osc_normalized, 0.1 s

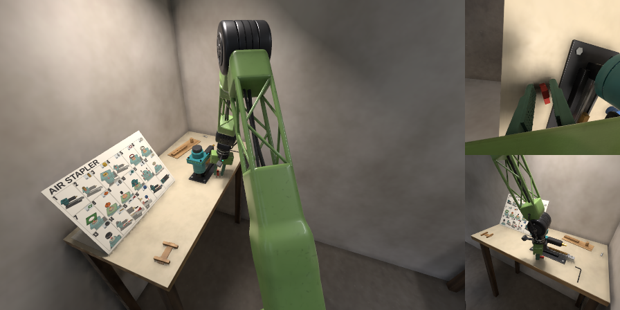R 802 -89 7, 6 20 -98, 28 94 20, 27. Base. Head -23 35. Camera 21 160 707, 75 -32 -57, -39 -92 0

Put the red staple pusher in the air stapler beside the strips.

[0.000, 0.000, 0.000, 0.000, 0.000, 0.000, 0.99, 0.000, 0.000, 0.000, 0.000, 0.000]
